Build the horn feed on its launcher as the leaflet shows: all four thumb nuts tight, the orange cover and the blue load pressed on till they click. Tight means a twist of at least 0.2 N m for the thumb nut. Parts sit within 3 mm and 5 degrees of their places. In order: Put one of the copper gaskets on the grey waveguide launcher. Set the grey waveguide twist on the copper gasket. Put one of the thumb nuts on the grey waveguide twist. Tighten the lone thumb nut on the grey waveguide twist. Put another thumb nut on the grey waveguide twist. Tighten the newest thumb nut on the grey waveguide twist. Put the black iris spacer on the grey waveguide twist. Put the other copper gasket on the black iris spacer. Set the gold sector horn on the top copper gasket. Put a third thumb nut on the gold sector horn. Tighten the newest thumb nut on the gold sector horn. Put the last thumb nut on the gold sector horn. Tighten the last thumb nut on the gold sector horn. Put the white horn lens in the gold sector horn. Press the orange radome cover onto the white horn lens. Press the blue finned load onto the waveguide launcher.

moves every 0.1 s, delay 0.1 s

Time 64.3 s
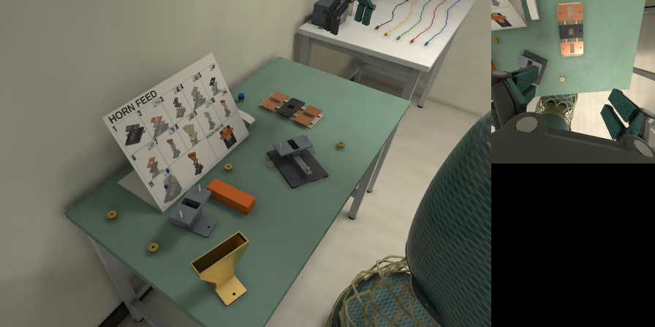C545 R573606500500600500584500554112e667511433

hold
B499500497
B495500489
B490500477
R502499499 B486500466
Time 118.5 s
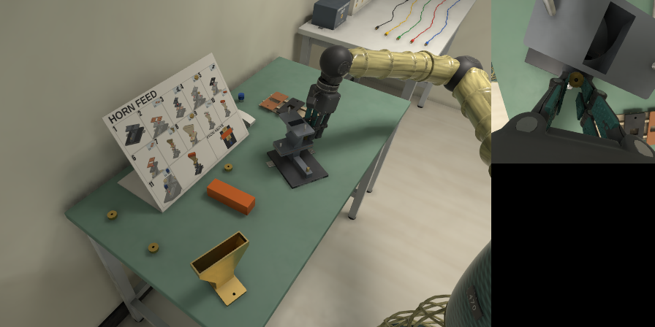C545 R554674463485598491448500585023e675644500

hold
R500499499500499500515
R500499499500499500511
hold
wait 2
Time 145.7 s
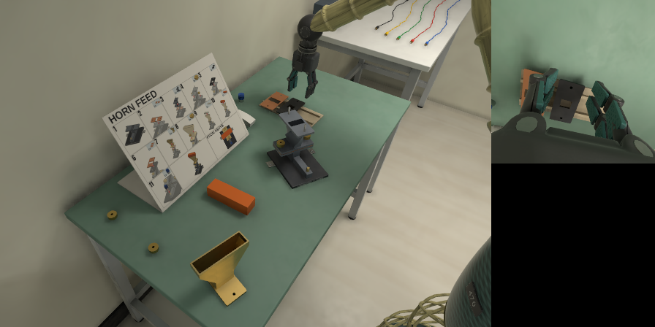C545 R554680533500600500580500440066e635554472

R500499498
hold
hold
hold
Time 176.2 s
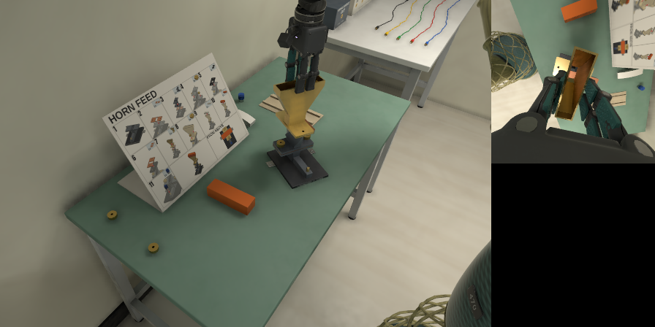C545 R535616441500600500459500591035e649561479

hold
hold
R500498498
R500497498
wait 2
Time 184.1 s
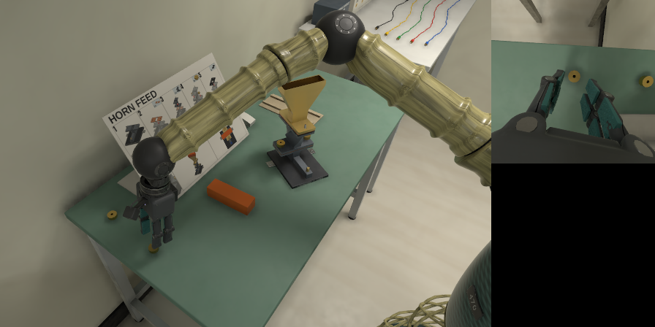C545 R447681372487599489435500576041e553586438

hold
R500506500500499500500
R501513500
R501519500500499500500
R501519500500499500500e496511502
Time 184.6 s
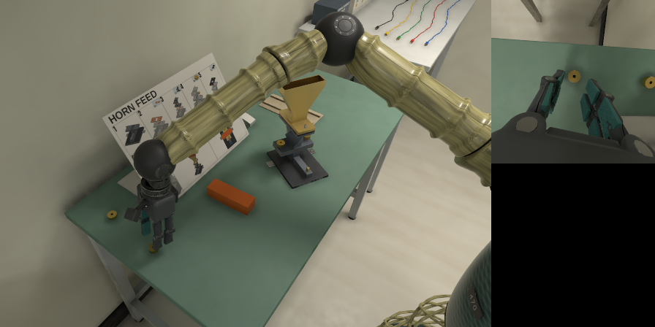C545 R448685372487599489435500576041e552588438

R501515500500499500500
R500510501
hold
hold
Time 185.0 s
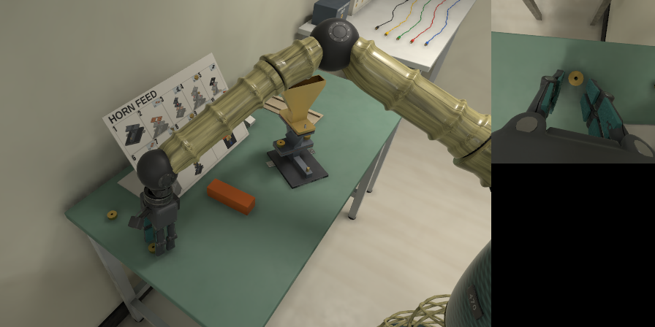C545 R448691373487599489434500575041e551591439

R500500499500500500473
R500500500
hold
hold
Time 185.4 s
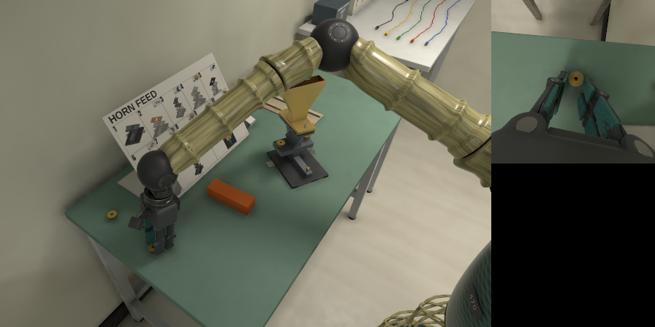C545 R448691373487599489434500575023e551591439

hold
hold
R506488508500497500500
R513477518500494500500
R523471531500490500500e528491532
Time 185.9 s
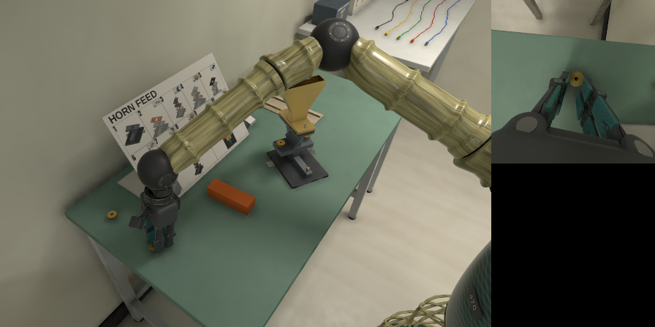C545 R449688375487599489431500573023e554589442

R530474541500486500500e535495540
R532476546500485500500e540497543
R534477547500484499500e541500541
R534477547500484499500e541501538
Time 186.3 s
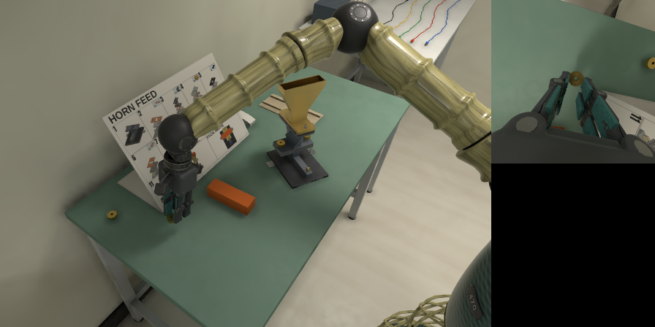C545 R462677393489598486418499558023e571587460

R534478547500484499500e542503536
R534478547500484499500e542504533
R534478547500484499500e542506531
R533477547500484499500e541507528
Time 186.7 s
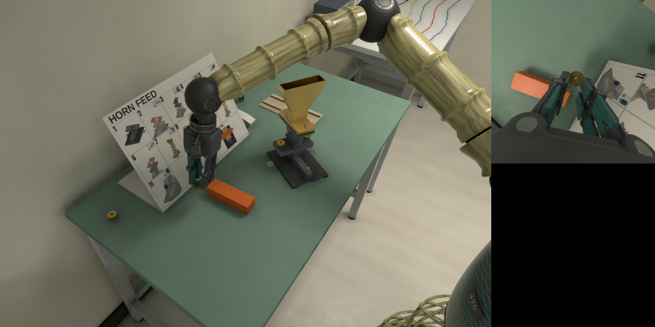C545 R476667413493598484407499537023e589589476

R534478547500483499500e541507525
R534478547501483499500e540508523
R534477548501484499500e539509521
R534477547500484499500e538511519
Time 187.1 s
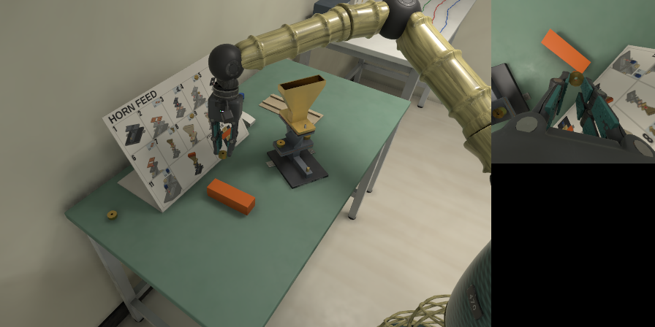C545 R491658434497598483401499513023e607593486

R534478547500483499500
R534478547501483499500
R534477547501484499500
R535477546501484499500
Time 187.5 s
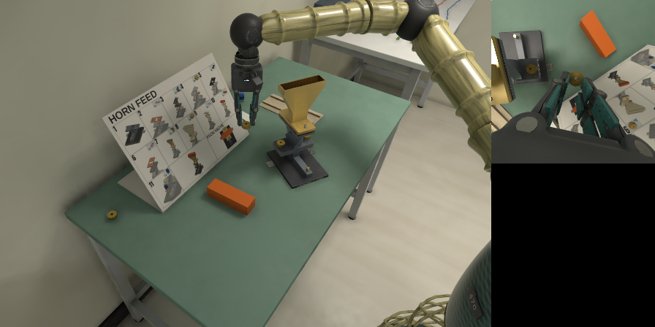C545 R505648455501598483401499489023e623597493

R536478544500483499500e531515511
R539482535500483499500
R540488523501485499500
R533496503501489499500
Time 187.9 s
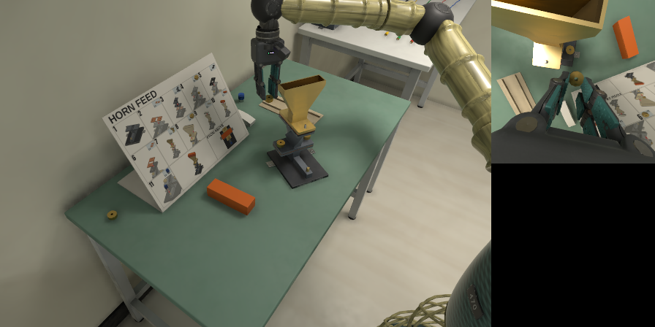C545 R521640472505598483406499465023e638604498

R522503488
R510504488500498499500
hold
hold
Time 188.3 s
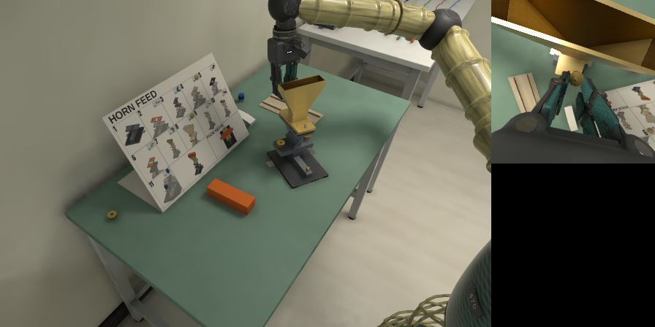C545 R529641470507599484409500458023e642607499

hold
hold
hold
R500499498
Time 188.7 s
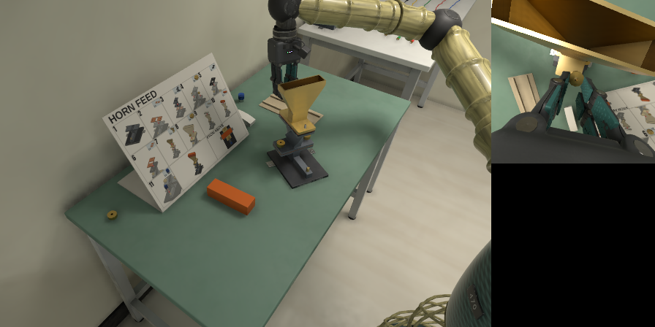C545 R529641470507598484409500458023e642607499

hold
hold
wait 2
R500499498
hold
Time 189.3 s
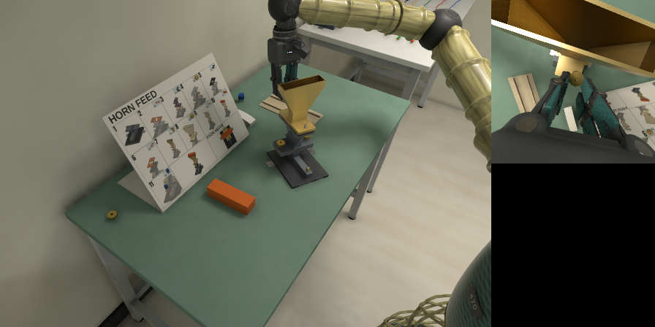C545 R529641469507598484409500458023e642607499

hold
hold
R504506503
R508513506
R507514505
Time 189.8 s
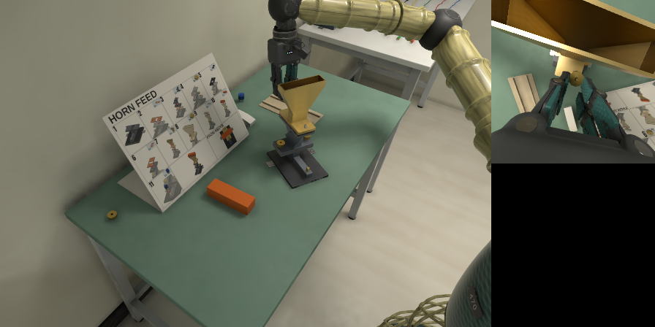C545 R530643470507599484409500458023e643609499

R504510501
R501504499
hold
hold
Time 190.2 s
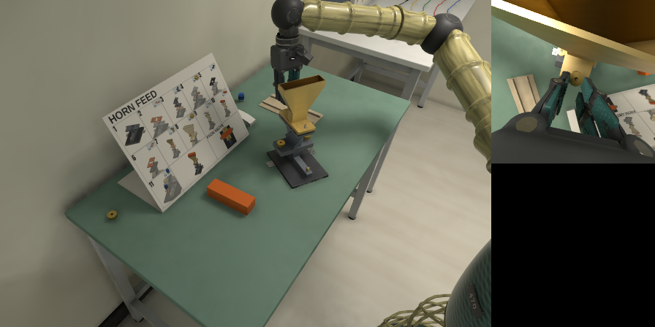C545 R532647471507598484409500458023e645610500

hold
R500500500
R501502499
R502503497
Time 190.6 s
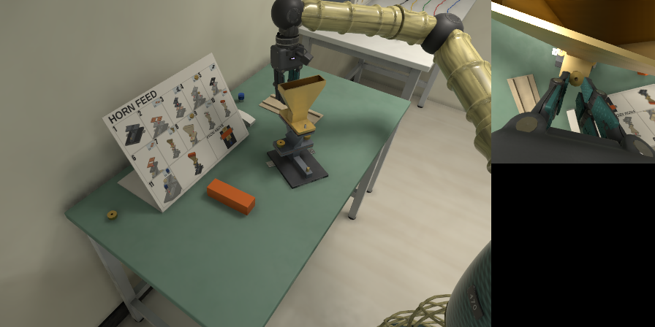C545 R532647471507598484409500458023e645611500

R503504497
R502504498
R501506499
R500508498
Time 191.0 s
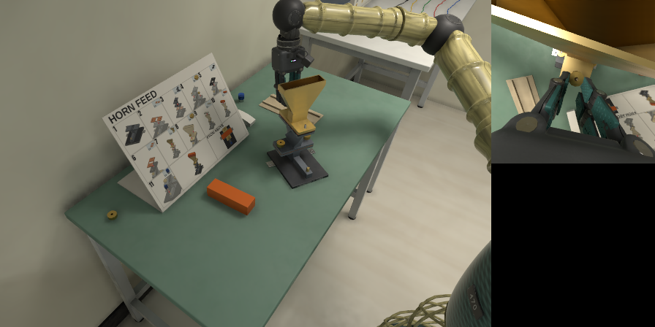C545 R532648471506599484409499458023e646612500

R500496499
hold
hold
hold
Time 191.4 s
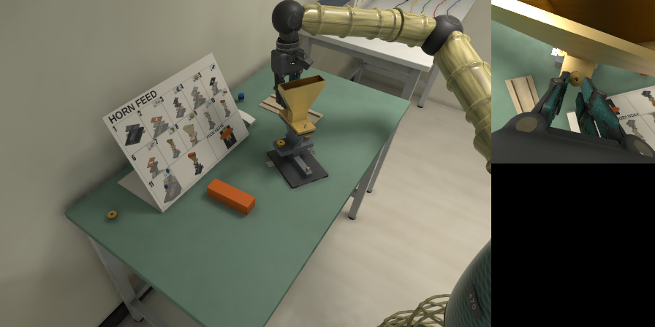C545 R532650471507599484409500459023e646612500

hold
hold
R500501499
R499503500
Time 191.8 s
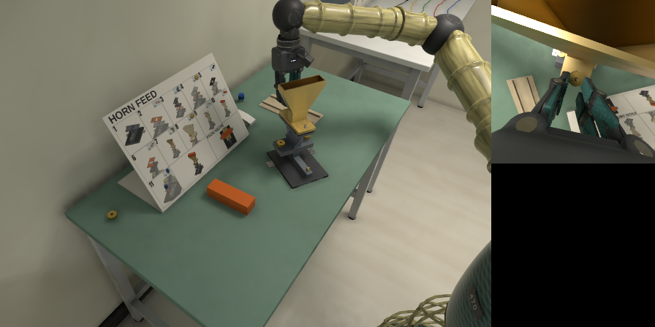C545 R532648471507598484409500458023e645611500

R499502499
R499500498
R500499497
hold
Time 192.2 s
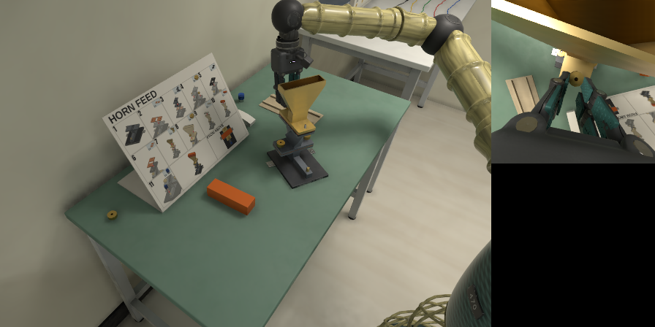C545 R532649471507598484409500458023e645611500

R501499497
R502499497
R502499497
R503499498
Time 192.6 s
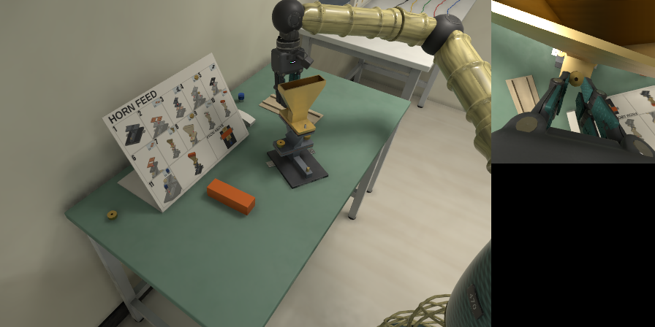C545 R532649471507599485409500458023e645611500

R502499499
hold
R501499499
R500499500
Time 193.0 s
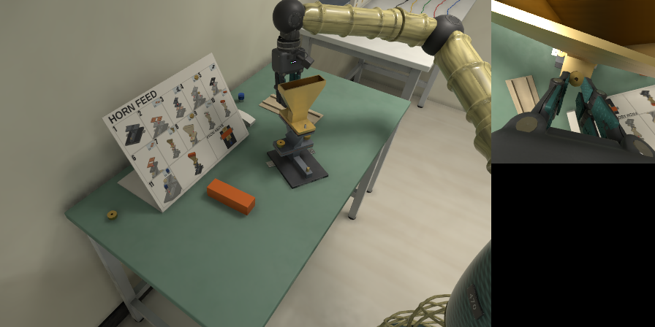C545 R533649471507599484409499458023e646612500

R500499499
R500499498
hold
R500499498
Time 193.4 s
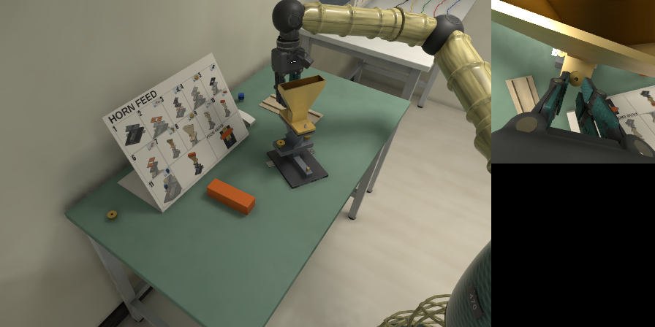C545 R533649471507599484409500458023e645611500

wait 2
R501500498
R501502499
R500505499
R500505499
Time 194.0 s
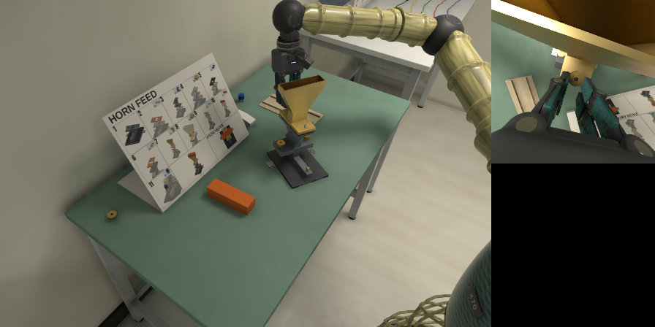C545 R532650471507598484409499458023e646612500

R500499499
hold
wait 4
R501499498500500500514
R501499498500500500504
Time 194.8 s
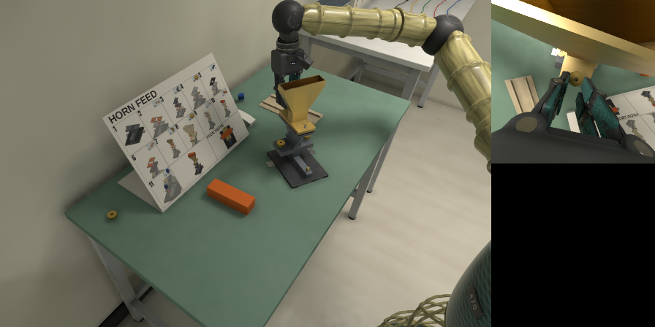C545 R532650471507598484409500458023e646612500

hold
hold
R500500500
R500503506
